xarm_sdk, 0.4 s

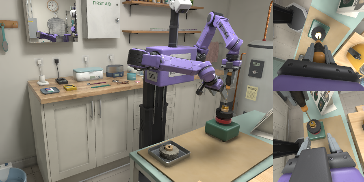R 486 -55 307, 1 71 -71, 100 -2 0, 60. L 453 73 361, 0 1 -100, 97 24 0, 30. Base. Camera 1137 -1088 657, -77 56 -29, 58 81 2
right.set_servo_cartesian([485.7, -55.4, 307.1, -179.9, -44.9, 88.8])
right.set_gripper_position(538)
left.set_servo_cartesian([452.8, 72.5, 361.0, 179.8, -0.7, 103.9])
left.set_gripper_position(271)
base.move(0.0, 0.0, 0.0)

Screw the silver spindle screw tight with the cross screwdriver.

right.set_servo_cartesian([485.7, -55.3, 307.1, -179.9, -44.9, 88.9])
left.set_servo_cartesian([452.6, 72.2, 356.3, 179.7, -0.7, 103.9])
left.set_gripper_position(191)
